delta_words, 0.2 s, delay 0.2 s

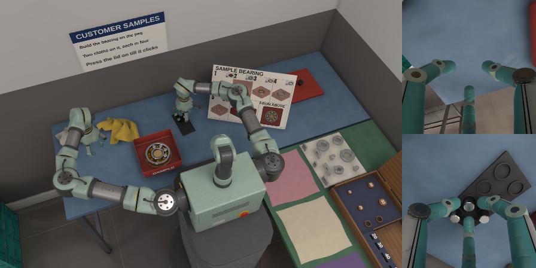R -77 1519 1088, 0 100 1, -76 0 -66, 30, tips 0 -23 147, 20 11 147, -20 11 146. L -485 1395 815, 0 100 0, 89 0 46, 45, tips 0 30 147, 27 -15 146, -26 -15 147. Base. Camera 1560, 0 84 54, 100 -1 0

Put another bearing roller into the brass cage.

R down 13 tipaway 0 close 1t500501500i500500500m500501501 L right 0 close 1t500500500i500500500m500500500 B500500500
